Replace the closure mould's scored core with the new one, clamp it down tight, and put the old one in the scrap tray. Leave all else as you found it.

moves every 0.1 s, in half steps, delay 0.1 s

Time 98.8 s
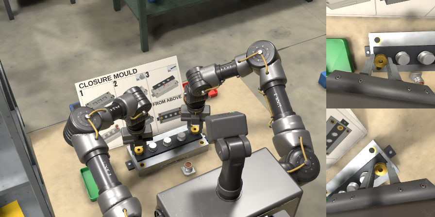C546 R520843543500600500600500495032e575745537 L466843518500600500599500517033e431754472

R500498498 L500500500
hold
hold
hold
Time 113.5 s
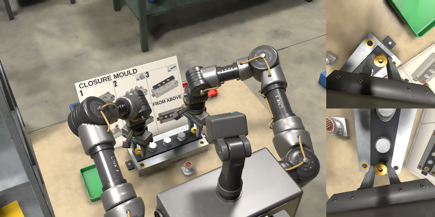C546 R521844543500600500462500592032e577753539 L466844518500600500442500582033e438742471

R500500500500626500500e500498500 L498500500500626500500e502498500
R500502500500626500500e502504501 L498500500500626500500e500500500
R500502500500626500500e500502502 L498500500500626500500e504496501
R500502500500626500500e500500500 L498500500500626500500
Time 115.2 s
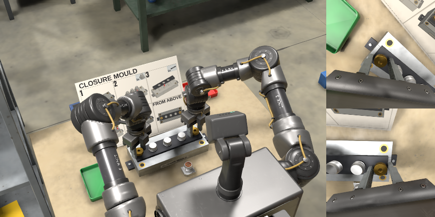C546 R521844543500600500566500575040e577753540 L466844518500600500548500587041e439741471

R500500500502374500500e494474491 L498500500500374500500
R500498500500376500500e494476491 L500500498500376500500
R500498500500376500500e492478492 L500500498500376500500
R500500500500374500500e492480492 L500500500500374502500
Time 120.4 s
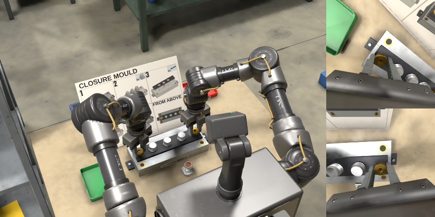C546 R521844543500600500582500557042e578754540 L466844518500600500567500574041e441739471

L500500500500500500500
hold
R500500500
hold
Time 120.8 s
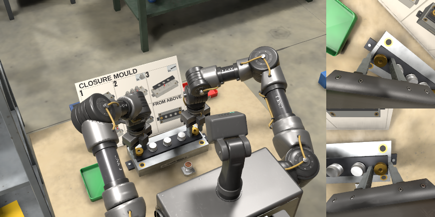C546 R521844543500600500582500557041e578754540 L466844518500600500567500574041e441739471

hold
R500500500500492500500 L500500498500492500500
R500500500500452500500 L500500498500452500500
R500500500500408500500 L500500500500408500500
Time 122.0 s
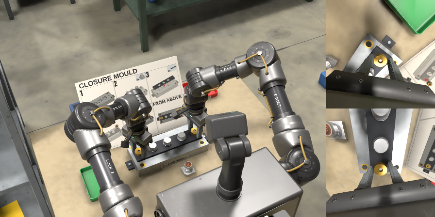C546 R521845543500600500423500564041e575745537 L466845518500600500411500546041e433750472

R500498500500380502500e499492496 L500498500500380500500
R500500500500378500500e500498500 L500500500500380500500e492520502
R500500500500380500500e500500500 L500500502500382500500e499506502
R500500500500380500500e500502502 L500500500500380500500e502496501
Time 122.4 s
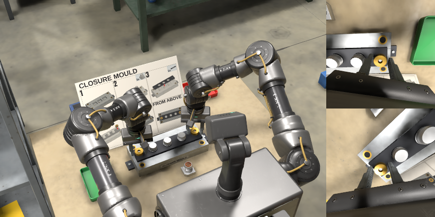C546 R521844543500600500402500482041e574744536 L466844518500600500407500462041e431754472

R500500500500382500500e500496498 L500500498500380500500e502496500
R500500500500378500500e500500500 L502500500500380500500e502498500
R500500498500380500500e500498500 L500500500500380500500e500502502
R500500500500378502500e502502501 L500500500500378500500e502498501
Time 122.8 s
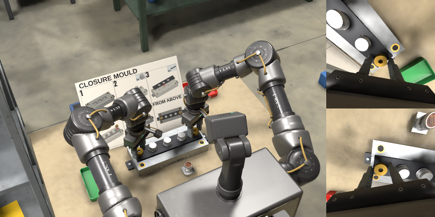C546 R520844543500600500459500409041e574744536 L466844518500600500478500402041e431754472

R500500500500378500500e502500500 L500500500500380500500e500500500
R500500500500380500500 L502500500500380500500e502500500
R500498498500380500500e500500500 L500498500500380500500e500502500
R500498498500380500500e502498500 L500500498500382500500e500498500
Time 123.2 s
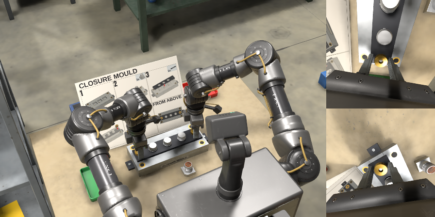C546 R520844543500600500532500405041e574744536 L466844518500600500551500414041e432754472

R500500500500378500500e503504503 L500500500500380500500e498500500
R500500500500378500500 L500500500500380500500e500498500
R500500500500380500500 L500500500500380500500e498502500
R500500500500388500460 L500498498500388500460e496510499
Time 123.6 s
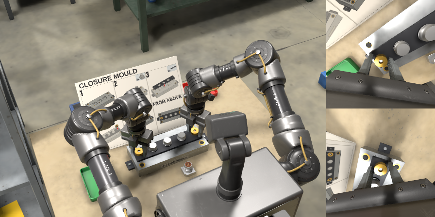C546 R520844543500600500597500474041e573743536 L466844518499600500600501493041e432754472

R500498500500428500500 L500498498500428500500e496510499
L500500500500472500500
R500498500500496500500
hold
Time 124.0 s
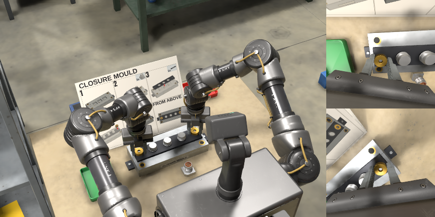C546 R520844543500600500600500495032e573741535 L466844518500600500599500515033e431755472

hold
L498500500
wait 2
R500500500500548500500 L498500500500550500500
R500500500500598500500 L498500500500598500500
R500500500500620500500 L498500500500622500500e510472498
R500500500500622500500 L498500500500624500500e514468497
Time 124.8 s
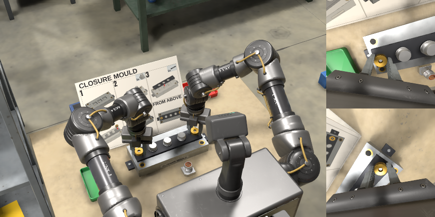C546 R520844543500600500588500453032e574744536 L466844518500600500596500473033e432752472

R500500500500624500500 L498500500500626500500e516470498
R500500500500624500500 L498500500500624500500e516472498
R500500500500622500500 L498500500500624500500e516472498
R500500500500622500500 L498500500500624500500e518474500
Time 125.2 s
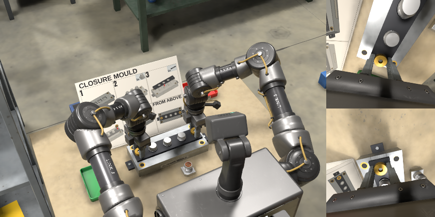C546 R520845543500600500509500400032e576749538 L466844518500600500529500404033e435746471

R502500500500622500500 L498500500500624500500e520474499
R502500500500622500500 L500500500500624502500e515482501
R502500500500622500500 L500500500500622502500e508492500
R500500500500622500500e502506501 L498500500500622502500e500500500
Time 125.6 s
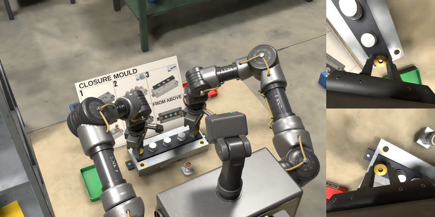C546 R520845543500600500438500422032e577753540 L466844518500600500454500411033e438743471

R500500498500624500500e500502500 L498500500500624500500e500502500
R500500498500622500500e502506501 L498500500500624500500e502498500
R500500498500622500500e500498500 L500500500500624500500e500500500
R500500498500622500500e500498500 L500500500500622500500e502498500
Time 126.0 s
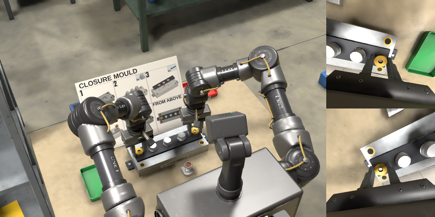C546 R521845543500600500400500498032e577753540 L466845518500600500402500479033e438743471

R500500498500622500500e500498500 L500500500500622500500e500500500
R500498498500622500500e500498498 L500500500500622500500e496502499
R500500498500624500500e500502502 L500500500500624500500
R500500498500624500500e500500500 L500500500500624500500e500500500
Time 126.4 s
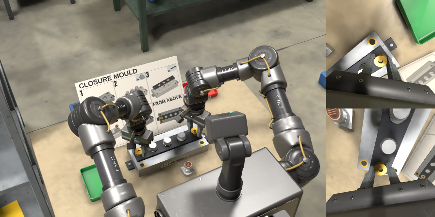C546 R521845543500600500444500583032e577753540 L466845518500600500429500570033e439742472

R500500498500622500500e500498500 L500500500500622500500e498502499
R500500500500620500500e502506501 L498500500500620500500e498504499
R500500500500614500500e500498500 L498500500500614500500e502496500
R500500500500602500500e500494498 L498500500500602500500e498500499
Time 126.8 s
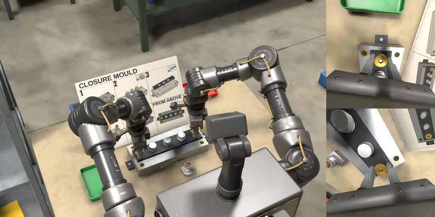C546 R521845543500600500525500597032e577753540 L466845518500600500506500600033e438742471

R500500500500590500500e502500500 L498500500500588500500e500498500
R498500500500580500500 L500500500500578500500
R500500500500568500500 L500500500500566500500
R500500500500554500500 L500500500500554500500
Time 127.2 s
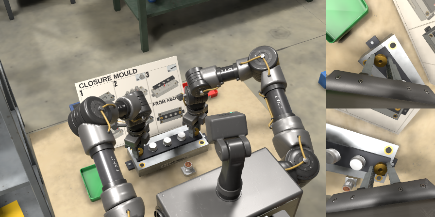C546 R520845543500600500569500573034e577754540 L466845518500600500553500585032e439741471

R500500498500532500500 L500500498500534500500
R500500500500514500500 L501500498
hold
hold
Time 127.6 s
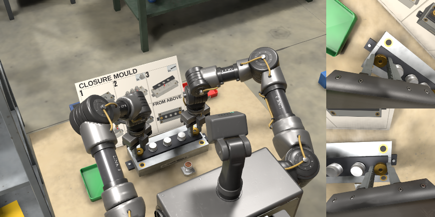C546 R520845543500600500582500558032e578755540 L466845518500600500568500574033e440740471

R500500500500522500500
R500500500500540500500
R500500500500532500500
hold
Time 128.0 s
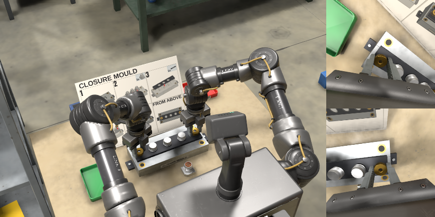C546 R520845543500600500589500545033e578756541 L466845518500600500568500573033e440740471

R500500500500508500500
hold
hold
R500500498500504500514 L500500498500502500515
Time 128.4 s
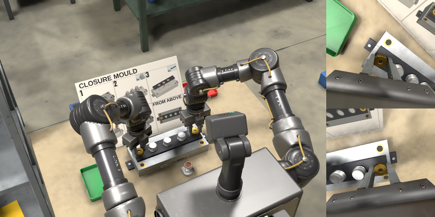C546 R520845543500600500590500543032e578756541 L466845518500600500568500573033e440740471

L500500498500502500513
hold
hold
hold
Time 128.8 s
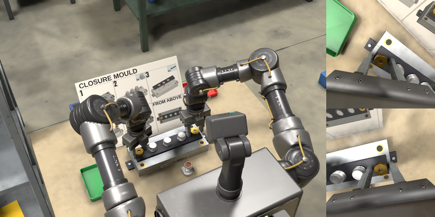C546 R520845543500600500591500541046e578757541 L466845518500600500569500573046e440740471

hold
R500498500 L500492500
R500496500 L502482500
R500482500e503476495 L499468496
R501464498e501454489 L493452487
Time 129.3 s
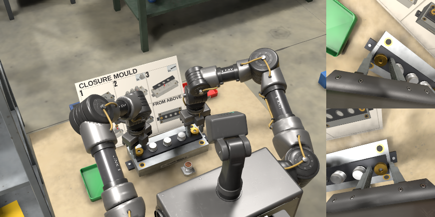C546 R520844543500600500591500541046e578755540 L466842518500600500569500573046e440738470

R499452488504488501500e504446484 L482448469500496500500
R493450471507470504500e506452484 L467456448500492500500
R487460448513446509506e511460487 L454468431500490500500
R482478428515420513500 L449476420500490500500
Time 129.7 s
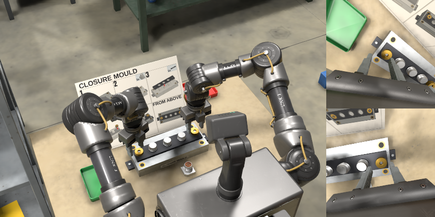C546 R520835539498600503584500554046e579745537 L461833511500600501566500575046e432730461

R478498411515402519500 L448480414498488500500
R477512405512398522497 L445480413498488500500
R478520402508400525500e517524510 L446480416498488499500e426492426
R478526404504402524500e516536515 L449480420500490498500e430500427
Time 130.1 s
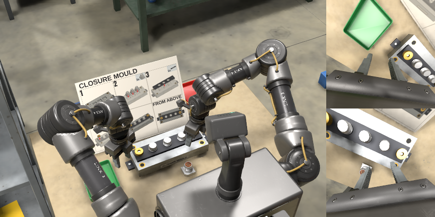C546 R515835521480598506531500595049e582746538 L450829493500600501560500580046e418726447

R482524418501416520500e516542515 L457484432500492500500e447498437
R488518441500440516500e513538511 L470488452498494500500
R494512467499464511500 L485494473498496500500
R499506486
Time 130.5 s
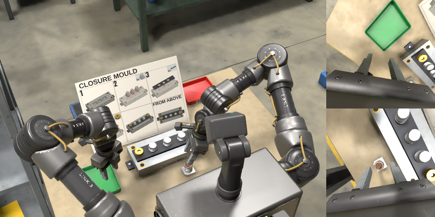C546 R512839506467594494479499598049e584753540 L442826481500600501555499583046e409725436

L500500498
hold
hold
R500508502
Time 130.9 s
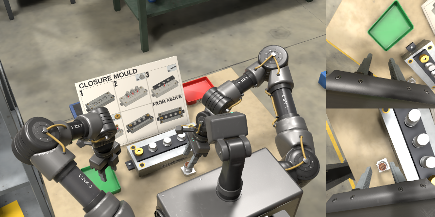C546 R512840505466594492475500597049e585754541 L442825480500600500555500584046e409725436

R499520502
R499538502
R499550502
R499548502
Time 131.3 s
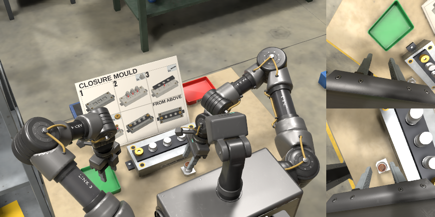C546 R512845505466594492475500597049e583760542 L442825480500600500555500584046e409725436

R500542500
R500528500500500500500
R502514500
R500504500
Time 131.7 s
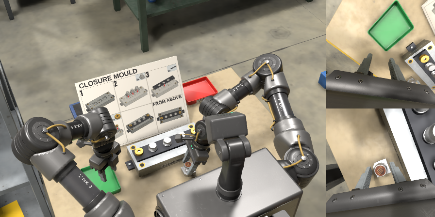C546 R512853506467594491475500597049e583765543 L442825480500600500555500584046e409725436

hold
R500500500500500500460
R500500500500500500460
R500500500500500500460
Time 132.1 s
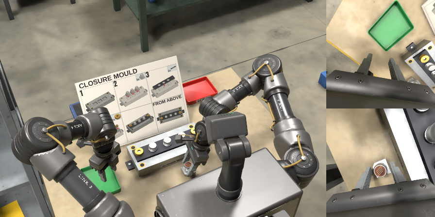C546 R512853506467594491475500597033e583765543 L442825480500600500555500584046e409725436

R500500500500500500463
hold
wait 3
R500486500
R500470500
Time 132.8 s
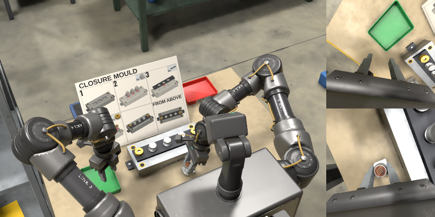C546 R512852506467594491475500597033e583765543 L442826480500600500555500584046e409725436

R503442503500502500500e511448493
R511426510500504500500e524436490
R527432533500514500500e551446491
R547452556500524500500e578468491
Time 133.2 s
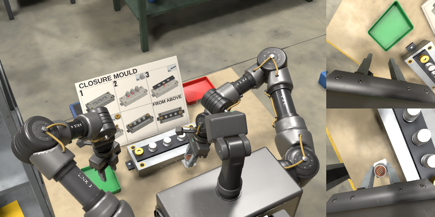C546 R514840509467594493480500598033e588754541 L442826480500600500555500584046e409725436

R564470575500532500500e595484491
R573478587500538500500e602494489
R576482590500540500500e601498485
R576484590500540500500e596500480
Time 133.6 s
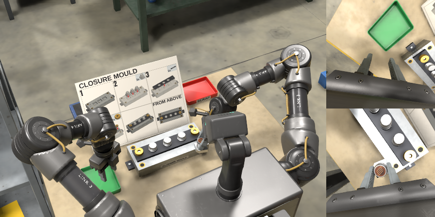C546 R528836526466594501505501600033e609753539 L442825480500600500555500584046e409725436

R575484589500538500500e589502478
R574484591502540500500e579504476
R560490592502540500500e555506482
R542494597502540500500e529506491
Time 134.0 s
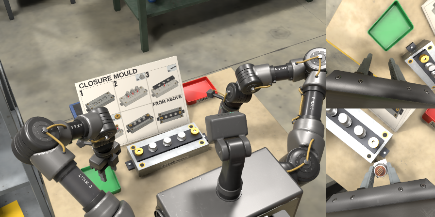C546 R544834548468594512536501593033e624754535 L442825480500600500555500584046e409725436

R513500602500538500500e491504506
R488508608500540500500e461504516
R470510611502540500500e439506521
R466510611502540500500e427508522
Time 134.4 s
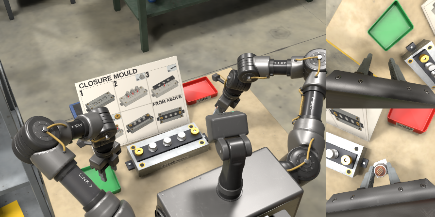C546 R543836567472594519558501581033e619755537 L442826480500600500555500584046e409725436

R464506612502540500500e419508522
R466508611502540500500e413512522
R464510614502540501500e404516520
R464512612502538501500e394520514
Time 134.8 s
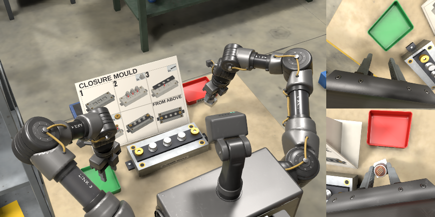C546 R535839594480594526581501559033e601758541 L442825480500600500555500584046e409725436

R465512610502538500500e381526509
R468510603502536500500e366530500
R472506579502528500500e381528492
R480502552504520499500e407528490
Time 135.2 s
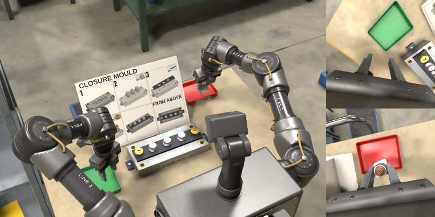C546 R530842613487594530592501539033e576764542 L442826480500600500555500584046e409725436

R488494526e449514492
Re481506497
hold
hold
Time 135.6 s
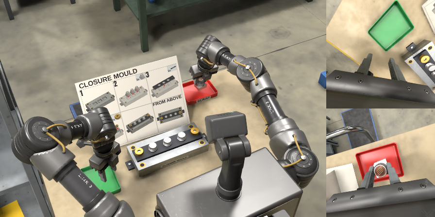C546 R529841615488594532593500536033e570766541 L442825480500600500555500584046e409725436

hold
R498496499
R498496499
R500504498
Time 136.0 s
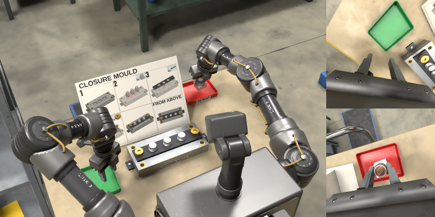C546 R529842615488594531593500536033e569767541 L442826480500600500555500584046e409725436

R501514498
R501526498
R500534498
R500536498
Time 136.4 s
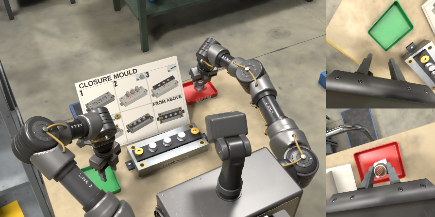C546 R529849615488594531593500536033e569770541 L442826480500600500555500584046e409725436

R500528498
R500516498
R500504498
R500498498
